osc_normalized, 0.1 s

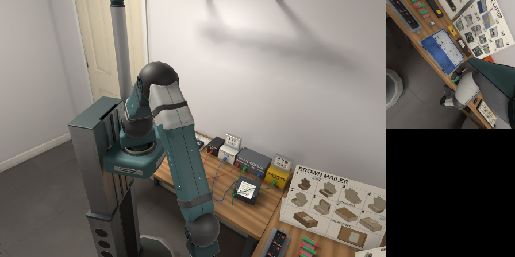R 368 -396 302, -48 5 -88, 83 -31 -47, 17, tips 17 24 106, 17 69 108, 7 43 74. Base. Camera 383 -712 1005, -13 83 -54, 98 19 6

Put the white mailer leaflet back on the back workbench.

[0.000, 0.000, 0.000, 0.000, 0.000, 0.000, 0.64, 0.000, 0.000, 0.000, 0.000, 0.000, 0.000, 0.000, 0.000, 0.000, 0.189, 0.004, 0.080]
